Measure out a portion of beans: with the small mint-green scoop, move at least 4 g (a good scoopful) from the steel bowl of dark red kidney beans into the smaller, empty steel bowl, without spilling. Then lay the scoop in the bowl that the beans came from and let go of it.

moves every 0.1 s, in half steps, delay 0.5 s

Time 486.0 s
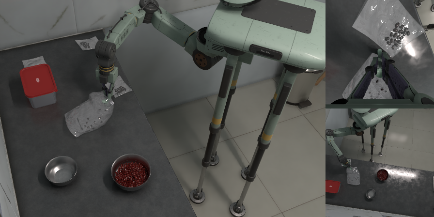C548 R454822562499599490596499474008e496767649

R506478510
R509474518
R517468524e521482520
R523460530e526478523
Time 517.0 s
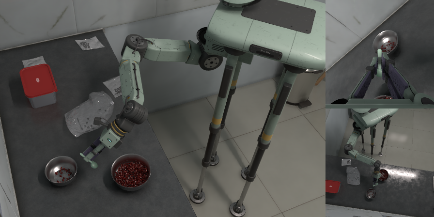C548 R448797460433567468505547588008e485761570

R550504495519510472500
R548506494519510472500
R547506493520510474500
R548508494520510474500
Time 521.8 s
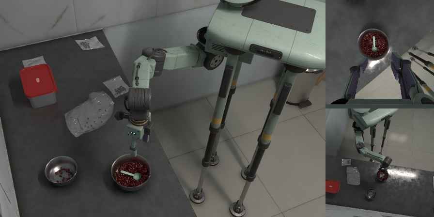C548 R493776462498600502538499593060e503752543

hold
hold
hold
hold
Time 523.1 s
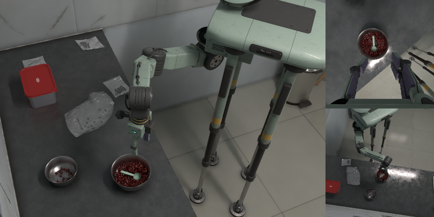C548 R493776462498600502538499593060e503752542

done
